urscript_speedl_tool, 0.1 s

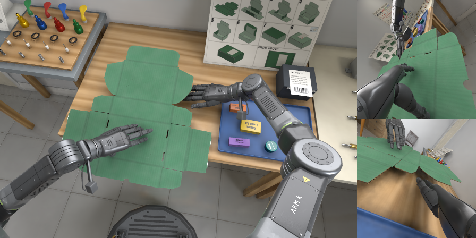R 100 742 435, -20 98 5, -94 -21 28, 28, tips 56 104 74, 27 144 97, 5 150 106, -18 145 97, -39 121 88. L -195 717 266, 3 95 33, -90 17 -39, 96, tips 15 13 123, 23 -120 117, 4 -151 105, -15 -122 115, -32 -111 98. Base. Camera 1528, -1 89 46, 100 1 0

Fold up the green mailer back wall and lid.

speedl(in_tool([0.006, 0.027, 0.032, 0.00, 0.00, 0.00]), a=5) # right
rq_move(180) # right
set_thumb([0.000, 0.000, 0.000]) # right
set_index([0.000, 0.000, 0.000]) # right
set_middle([0.000, 0.000, 0.000]) # right
set_ring([0.000, 0.000, 0.000]) # right
set_little([0.000, 0.000, 0.000]) # right
speedl(in_tool([0.000, 0.000, 0.000, 0.00, 0.00, 0.00]), a=5) # left
rq_move(0) # left
set_thumb([0.000, 0.000, 0.000]) # left
set_index([0.000, 0.000, 0.000]) # left
set_middle([0.000, 0.000, 0.000]) # left
set_ring([0.000, 0.000, 0.000]) # left
set_little([0.000, 0.000, 0.000]) # left
set_base([0.000, 0.000, 0.00])
